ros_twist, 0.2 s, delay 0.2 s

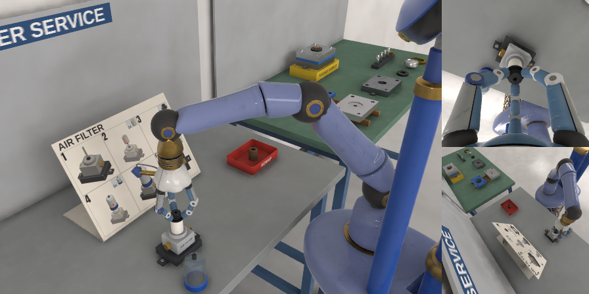R 344 467 1012, 0 0 -100, 22 -98 0, 25, tips 0 -20 146, 18 10 146, -18 10 146. Base. Camera -380 850 1699, 69 -50 -52, -60 -80 -2

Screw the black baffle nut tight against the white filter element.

twist: {linear: {x: 0.000, y: 0.001, z: -0.006}, angular: {x: 0.00, y: 0.00, z: 0.00}}
gripper: {position: 0.032}
thumb: {thumb_x: 0.000, thumb_y: 0.000, thumb_z: 0.000}
index: {index_x: 0.000, index_y: 0.000, index_z: 0.000}
middle: {middle_x: 0.000, middle_y: 0.000, middle_z: 0.000}
cmd_vel: {linear: {x: 0.000, y: 0.000}, angular: {z: 0.00}}
